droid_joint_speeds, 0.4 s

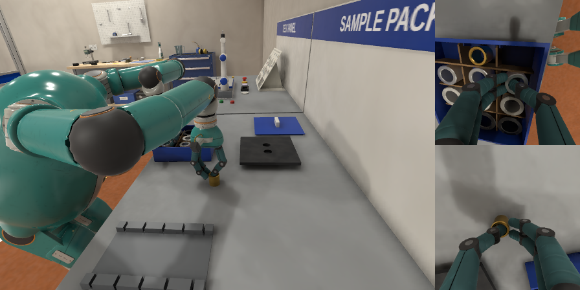R joints 106 77 -69 115 98 -89 -89, 468 -217 887, 0 0 -100, -89 46 0, 2, tips 0 -10 146, 12 10 147, -12 9 147. L joints 116 44 -68 129 -90 93 -84, 354 13 897, 14 -4 -99, -96 25 -15, 0, tips 0 9 145, 12 -7 147, -12 -7 146. Torso joints 380. Base. Camera 412 -782 1247, 13 89 -43, 98 -17 -5

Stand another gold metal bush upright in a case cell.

[0.00, 0.00, 0.00, 0.00, 0.00, 0.00, 0.00, 1.00, 0.000, 0.032, -0.017, 0.000, -0.025, -0.012, 0.000, -0.026, -0.012, 0.00, 0.00, 0.00, 0.00, 0.00, 0.00, 0.00, 0.94, 0.000, 0.013, 0.000, 0.000, -0.013, -0.001, 0.000, -0.011, 0.000, 0.000, 0.000, 0.000, 0.000]
